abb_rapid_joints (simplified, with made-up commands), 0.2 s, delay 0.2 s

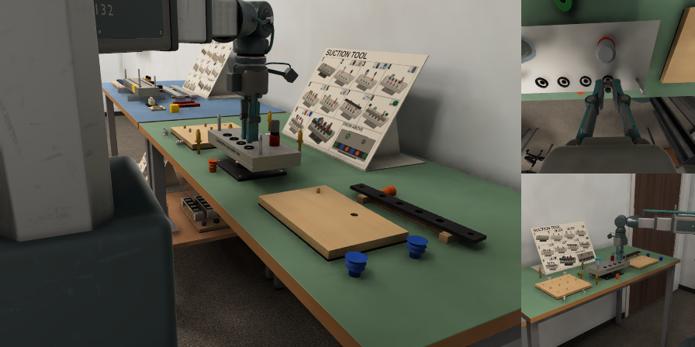R joints 52 90 74 74 0 -90 36, 426 -478 903, 0 0 -100, -100 -4 0, 13. Torso joints 638. Base. Camera -391 -135 1109, 86 -39 -32, -41 -91 2
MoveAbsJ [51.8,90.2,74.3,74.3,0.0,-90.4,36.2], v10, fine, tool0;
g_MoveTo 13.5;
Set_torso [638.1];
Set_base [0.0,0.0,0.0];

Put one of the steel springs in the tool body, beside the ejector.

MoveAbsJ [51.9,89.2,72.9,72.9,0.6,-88.9,36.1], v40, fine, tool0;
g_MoveTo 8.7;
